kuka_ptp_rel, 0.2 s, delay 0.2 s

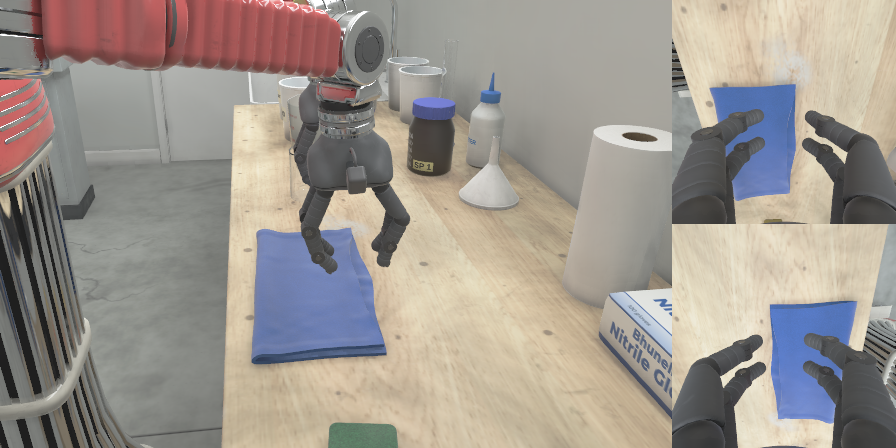R joints 101 52 -109 91 -87 75 41, 558 -329 1020, 8 0 -100, -100 4 -8, 45, tips 18 -31 147, 18 30 147, -18 31 147, -18 -30 147. L joints 94 -4 -99 60 -87 80 61, 571 -89 1022, 8 -1 -100, 100 -4 8, 45, tips 18 31 147, 18 -31 147, -18 -31 147, -18 31 147. Torso joints 517. Camera 443 -933 1353, 14 89 -44, 99 -15 1

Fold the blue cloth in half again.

R: PTP_REL {A1 0.00, A2 0.36, A3 0.06, A4 0.47, A5 0.08, A6 0.01, A7 3.59}
R: GRIP(42.7)
R: SET_thumb({thumb_x 0.0, thumb_y 3.4, thumb_z 0.5})
R: SET_index({index_x 0.0, index_y -2.2, index_z -0.1})
R: SET_middle({middle_x 0.0, middle_y -2.5, middle_z -0.2})
R: SET_ring({ring_x 0.0, ring_y 2.2, ring_z 0.0})
L: PTP_REL {A1 0.43, A2 1.58, A3 -0.11, A4 1.74, A5 -0.62, A6 -0.53, A7 -2.25}
L: GRIP(46.6)
L: SET_thumb({thumb_x 0.0, thumb_y 1.0, thumb_z -0.1})
L: SET_middle({middle_x 0.0, middle_y -0.9, middle_z 0.1})
